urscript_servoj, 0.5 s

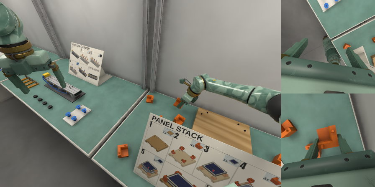R joints 66 58 -80 74 -113 66 -38, 538 -404 84, 26 16 -95, 56 -83 1, 49. L joints 114 36 -101 81 144 -115 82, 522 225 363, 0 0 -100, 0 -100 0, 110. Torso joints 433. Base. Camera 119 -22 618, 72 -20 -66, -26 -96 0
servoj([1.1452, 1.0064, -1.3892, 1.2968, -1.9761, 1.1505, -0.6601]) # right
rq_move(140) # right
servoj([1.9858, 0.6350, -1.7580, 1.4154, 2.5145, -2.0089, 1.4315]) # left
rq_move(0) # left
set_torso([0.433])
set_base([0.000, 0.000, 0.0000])

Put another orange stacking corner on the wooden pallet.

servoj([1.0356, 1.2879, -1.3527, 1.3863, -1.7790, 1.1001, -0.9475]) # right
rq_move(163) # right
set_base([0.000, 0.000, 0.0002])
